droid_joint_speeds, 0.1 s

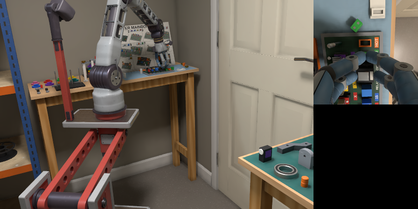R joints 21 19 106 -7 47 129, 814 -214 896, 9 -13 -99, -82 -57 0, 0, tips 18 -6 146, 18 7 146, -18 20 146, -18 -22 146. Torso joints 263. Base. Camera -1072 -509 1272, 93 18 -32, 17 -98 -6

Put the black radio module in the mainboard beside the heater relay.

[0.08, -0.01, 0.08, 0.25, -0.17, -0.22, 1.00, 0.000, 0.000, 0.000, 0.000, 0.000, 0.000, 0.000, 0.000, 0.000, 0.000, 0.000, 0.000, 0.000, 0.000, 0.000, 0.00]
